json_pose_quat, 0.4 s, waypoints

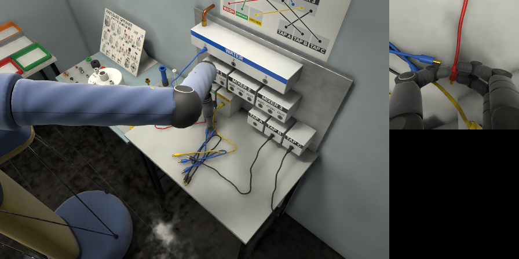R 846 -283 810, 8 -5 -100, 57 82 0, 8, tips 0 -17 159, 15 14 160, -15 14 160. Base. Camera 255 -969 1961, 35 49 -80, 76 -64 -6
{"arm": {"position": [0.846, -0.283, 0.810], "rotation": [0.043, 0.298, 0.954, -0.013], "gripper": 0.008, "thumb": [0.000, -0.017, 0.159], "index": [0.015, 0.014, 0.160], "middle": [-0.015, 0.014, 0.160]}, "base": [0.000, 0.000, 0.000]}

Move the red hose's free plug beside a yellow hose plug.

{"arm": {"position": [0.846, -0.283, 0.815], "gripper": 0.000, "thumb": [0.000, -0.012, 0.156], "index": [0.015, 0.009, 0.158], "middle": [-0.015, 0.008, 0.158]}}
